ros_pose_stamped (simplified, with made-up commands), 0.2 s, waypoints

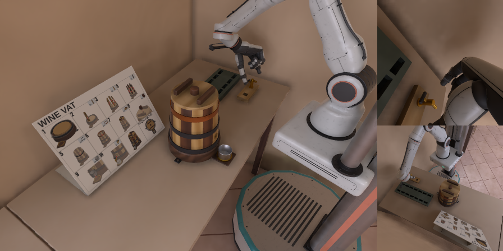R 506 -138 849, -50 -3 -87, 6 -100 0, 74, tips 21 0 177, 21 130 179, 9 62 105, -14 57 94, -30 55 85. Camera -69 865 1533, 53 -51 -68, -69 -72 0
pose: {position: {x: 0.5057, y: -0.1381, z: 0.8493}, orientation: {x: 0.966, y: 0.029, z: -0.258, w: 0.006}}
gripper: {position: 0.0739}
thumb: {thumb_x: 0.0211, thumb_y: 0.0004, thumb_z: 0.1773}
index: {index_x: 0.0212, index_y: 0.1297, index_z: 0.1785}
middle: {middle_x: 0.0092, middle_y: 0.0615, middle_z: 0.1053}
ring: {ring_x: -0.0139, ring_y: 0.0573, ring_z: 0.0936}
little: {little_x: -0.0297, little_y: 0.0554, little_z: 0.0848}

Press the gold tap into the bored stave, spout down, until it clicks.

pose: {position: {x: 0.5057, y: -0.1381, z: 0.8393}, orientation: {x: 0.966, y: 0.020, z: -0.259, w: 0.006}}
gripper: {position: 0.0633}
thumb: {thumb_x: 0.0211, thumb_y: 0.0084, thumb_z: 0.1763}
index: {index_x: 0.0212, index_y: 0.1197, index_z: 0.1775}
middle: {middle_x: 0.0092, middle_y: 0.0615, middle_z: 0.1052}
ring: {ring_x: -0.0140, ring_y: 0.0576, ring_z: 0.0938}
little: {little_x: -0.0294, little_y: 0.0554, little_z: 0.0839}
